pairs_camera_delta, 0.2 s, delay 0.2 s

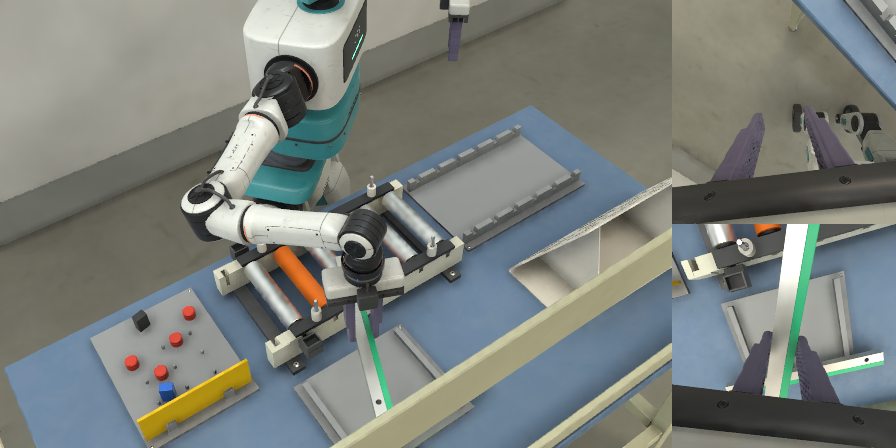R 48 191 1299, 3 68 73, 98 -16 11, 31. L 303 -452 1882, 2 67 74, -10 74 -67, 52. Base. Camera 1248, -2 -68 -74

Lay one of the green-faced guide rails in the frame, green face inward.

R: position x=-18 y=-41 z=+26 rotation rx=-0.4 ry=-21.2 rz=-23.1 grip=-9 | L: position x=+0 y=+0 z=+0 grip=-1 | base forward=+0 left=+0 turn_left=+0.0
